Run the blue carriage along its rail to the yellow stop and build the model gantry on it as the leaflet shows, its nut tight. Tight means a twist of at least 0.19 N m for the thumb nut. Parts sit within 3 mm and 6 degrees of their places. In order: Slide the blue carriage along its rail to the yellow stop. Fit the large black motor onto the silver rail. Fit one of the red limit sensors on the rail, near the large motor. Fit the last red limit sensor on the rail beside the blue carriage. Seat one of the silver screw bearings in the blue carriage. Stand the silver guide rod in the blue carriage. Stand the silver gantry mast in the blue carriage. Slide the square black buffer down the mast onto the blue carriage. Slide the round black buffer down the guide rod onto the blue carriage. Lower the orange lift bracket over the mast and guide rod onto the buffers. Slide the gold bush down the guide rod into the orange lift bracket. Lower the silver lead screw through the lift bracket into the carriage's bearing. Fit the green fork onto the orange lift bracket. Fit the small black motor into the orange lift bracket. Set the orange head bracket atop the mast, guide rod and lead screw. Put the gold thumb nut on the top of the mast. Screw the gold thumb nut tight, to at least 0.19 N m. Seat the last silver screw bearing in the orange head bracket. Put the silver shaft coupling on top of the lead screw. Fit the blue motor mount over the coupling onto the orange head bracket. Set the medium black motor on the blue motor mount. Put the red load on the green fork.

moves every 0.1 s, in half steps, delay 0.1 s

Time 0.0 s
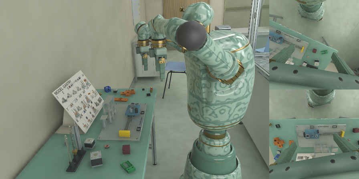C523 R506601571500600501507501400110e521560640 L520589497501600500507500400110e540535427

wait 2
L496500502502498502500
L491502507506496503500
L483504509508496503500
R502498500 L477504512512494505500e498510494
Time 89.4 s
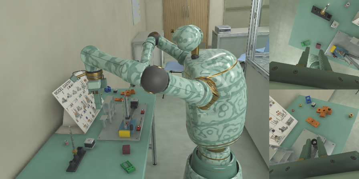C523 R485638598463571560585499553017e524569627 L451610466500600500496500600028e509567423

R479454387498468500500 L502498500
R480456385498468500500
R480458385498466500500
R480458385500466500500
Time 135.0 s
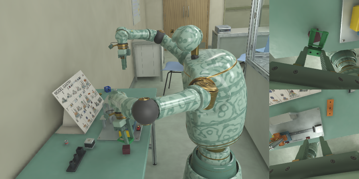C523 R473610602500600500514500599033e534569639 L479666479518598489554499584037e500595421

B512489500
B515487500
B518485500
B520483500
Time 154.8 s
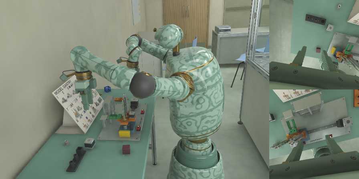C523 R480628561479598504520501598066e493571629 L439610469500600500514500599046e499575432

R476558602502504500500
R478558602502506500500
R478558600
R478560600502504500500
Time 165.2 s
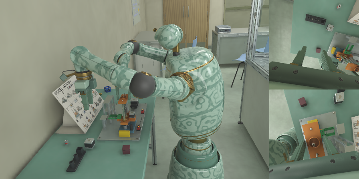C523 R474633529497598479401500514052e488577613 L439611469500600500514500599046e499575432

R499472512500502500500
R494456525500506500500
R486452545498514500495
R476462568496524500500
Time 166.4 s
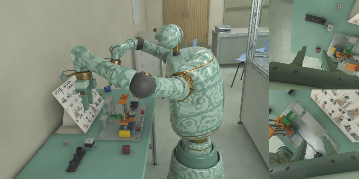C523 R454630576482596479425500566047e499579649 L439610469500600500514500599046e499575432

R458536602498536504500
R458536602498538504500e534520547
R458536602498538504500
R458536604498536504500
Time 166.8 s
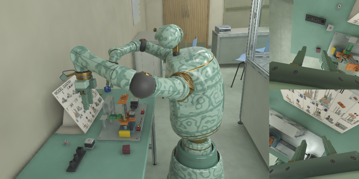C523 R446638595475595482443500582047e506585661 L439610469500600500514500599046e499575432

R458538604498536504500
R458540602500536504500
R458540602500536504500
R458540602500538506500
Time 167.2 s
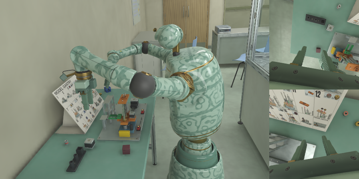C523 R435648621468594490472501596047e511591668 L439610469500600500514500599046e499575432

R460540600500536506500
R460544602500536506500
R460546602500536506500
R462546597502536504500
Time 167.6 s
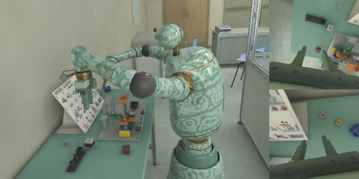C523 R426658643463593499499500600047e513597671 L439610469500600500514500599046e499575432

R464546593502534504500
R467544583502530506500
R473540566502524506500
R480534548500518504500
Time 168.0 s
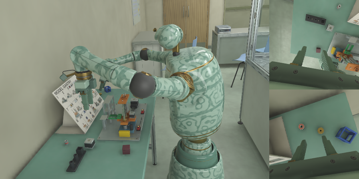C523 R418668663462592509524500597047e510604669 L439610469500600500514500599046e499575432

R487524531500512502500
R491514515502506502500
R495506506
hold
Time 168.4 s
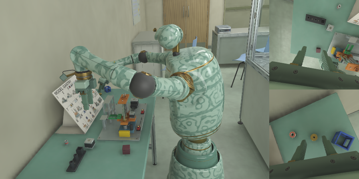C523 R415673669462592513531500595047e508608667 L439610469500600500514500599046e499575432

R500498500
hold
hold
R496508498
R492518499
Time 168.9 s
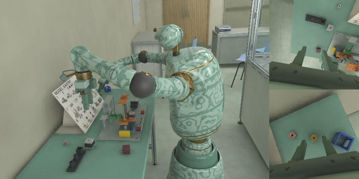C523 R415673670461591513531500595047e507608666 L439610469500600500514500599046e499575432

R490526501
R488530503
R490522501
R496512500
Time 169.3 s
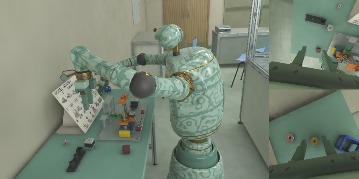C523 R412680670462591513531500595047e505611663 L439610469500600500514500599046e499575432

R498502500
R500500500
hold
R500500500500500500468
hold
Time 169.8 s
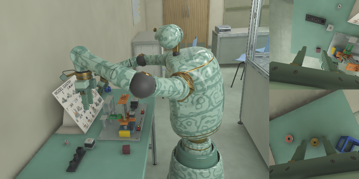C523 R412681670461591513531500595047e504613662 L439610469500600500514500599046e499575432

R502498500
hold
hold
hold
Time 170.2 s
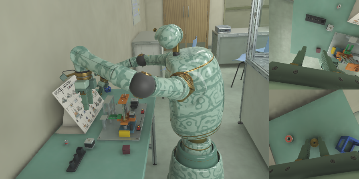C523 R412681670462591513531500595024e504613662 L439610469500600500514500599046e499575432

R502490498
R503480492500496500500
R512466473500482500500
R522452452498468500500
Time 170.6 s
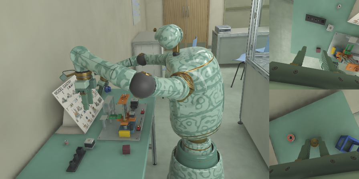C523 R412678668461591512528499596024e504612663 L439611469500600500514500599046e499575432

R532444429498454500500e535462535
R539440410500442500500
R544442404500438498500
R546444402498438498500
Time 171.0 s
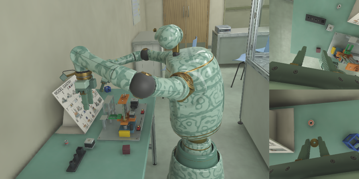C523 R419666652459591497491499600024e511604670 L439610469500600500514500599046e499575432

R546446402498436500500
R546448404498436500500
R546448402500436498500
R548448402500436498500
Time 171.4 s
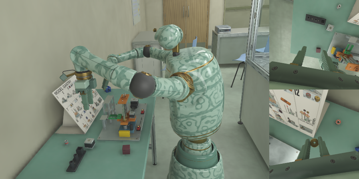C523 R430654631465591478447499585024e515599673 L439610469500600500514500599046e499575432

R550450402500436498500
R550450404498434500500
R548452404498434500500
R550452404500436498500
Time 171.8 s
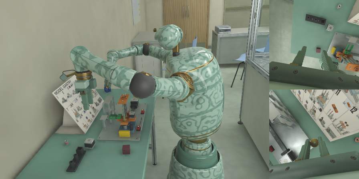C523 R440644610479591465413499550024e513595671 L439610469500600500514500599046e499575432

R552454403500436498500e467470465
R550454406500436500500e467470461
R551456408500436500500e462472453
R553456407500436498500e459472445
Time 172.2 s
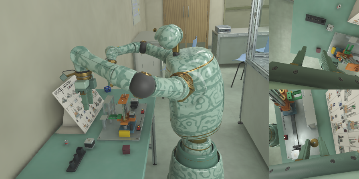C523 R451634590498592460400499504024e507589663 L439610469500600500514500599046e499575432

R551458410498436498500e459474439
R551460410498436500500e460470431
R551462411500438500500
R551462411500438500500
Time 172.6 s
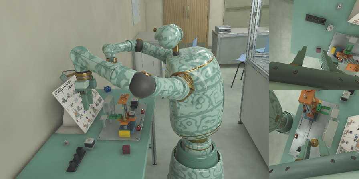C523 R461626573515591462407500462024e498582650 L439611469500600500514500599046e499575432

R547466418500442500500
R544470424500446500500
R535480439500454500500
R526488454498466500500
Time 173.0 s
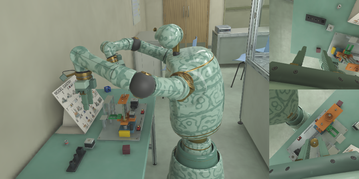C523 R472618553532591475437501422024e492576632 L439611469500600500514500599046e499575432

R518496472498478500500
R509502487500490500500
R504506496500496500500
R502508498
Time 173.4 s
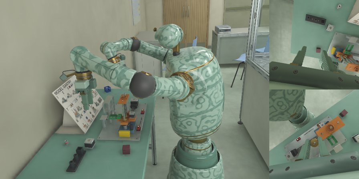C523 R476618547535591479449500414024e490574623 L439610469500600500514500599046e499575432

R502506500
hold
R500500500
R500500500
hold
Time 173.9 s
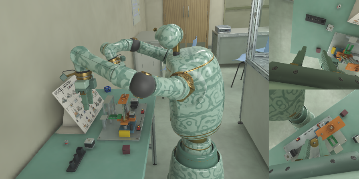C523 R476619547535591479449500414024e490575623 L439610469500600500514500599046e499575432

hold
R503500488
R504502474500500498500
R505504465
R503506468
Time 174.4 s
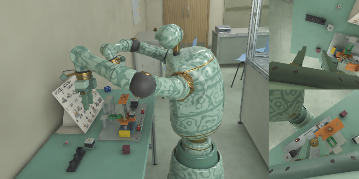C523 R476620544536591479449500414024e489576621 L439610469500600500514500599046e499575432

R504508476
R503510484
R501516492
R502518498
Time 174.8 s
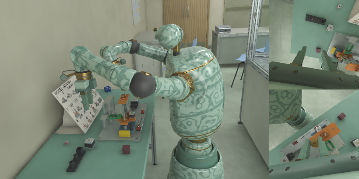C523 R476622539536591479449501414024e488577616 L439610469500600500514500599046e499575432

R502516500
R502516502
R500514502
R500512500
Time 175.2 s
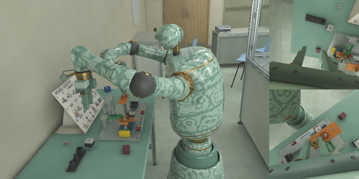C523 R477626538536591479449500414024e487579616 L439610469500600500514500599046e499575432

hold
R500502502500500500500
hold
hold
R500502500500500500511
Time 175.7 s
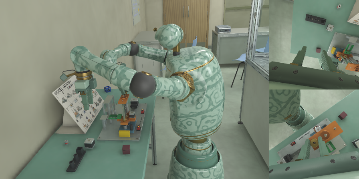C523 R477627538536591479449500414024e487580616 L439610469500600500514500599046e499575432

hold
hold
hold
R502494502
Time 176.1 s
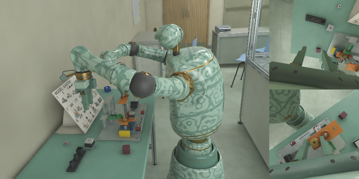C523 R476628538536591479449500414035e487581616 L439611469500600500514500599046e499575432

R502490502502500502500
R500486500507500513500
R498486500517500531500
R498488502522490542500
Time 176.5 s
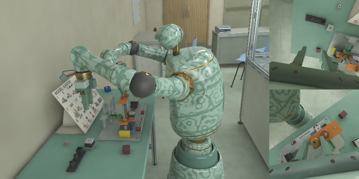C523 R476626539535592480449501414035e488578616 L439611469500600500514500599046e499575432

R498492504524472546500
R496496502517450539500
R498500502508424523500
R500500502503410508500
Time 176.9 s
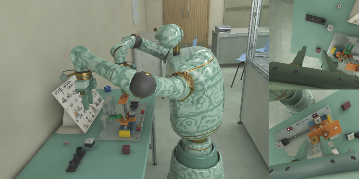C523 R475625539506600497463500407035e492567610 L439610469500600500514500599046e499575432

R500498500500408502500
R502498500500424500500
R502498500500446500500
R502500500500470500500
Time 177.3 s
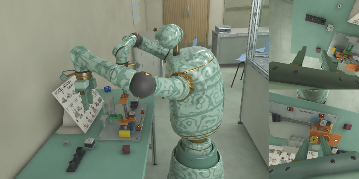C523 R475625539500600500533500406035e493565610 L439611469500600500514500599046e499575432

R502500500500488500500
hold
hold
R500500500
R500504500
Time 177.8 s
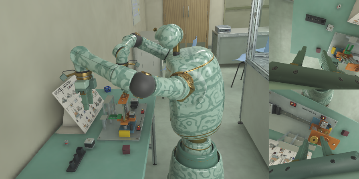C523 R475625539500600500546500411035e493565610 L439610469500600500514500599046e499575432

R500508500
R500510500
R502508500
R502506502500500500478
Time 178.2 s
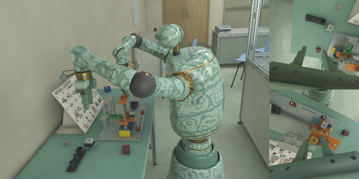C523 R475626539500600500546500411035e492566610 L439610469500600500514500599046e499575432

hold
hold
hold
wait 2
R500500500500546500500
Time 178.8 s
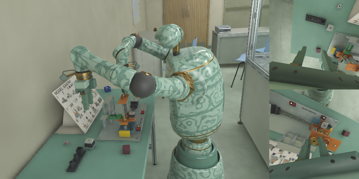C523 R475627539500600500546500411023e492567610 L439610469500600500514500599046e499575432

R500500500500592500500
R500500500500608500500
R502500500500608500500
R502500500498608500500
